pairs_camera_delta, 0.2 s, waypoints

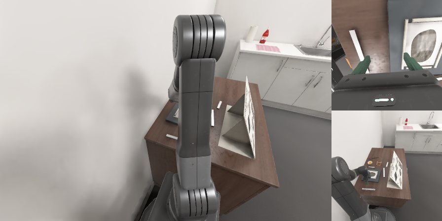R 112 72 803, 0 74 67, 40 -62 68, 92. Base. Head 22 42. Camera 659, 0 -74 -67

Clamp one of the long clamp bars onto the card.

position x=-15 y=+29 z=-30 rotation rx=-0.1 ry=-1.1 rz=-0.3 grip=-6 | base forward=+0 left=+0 turn_left=+0.0
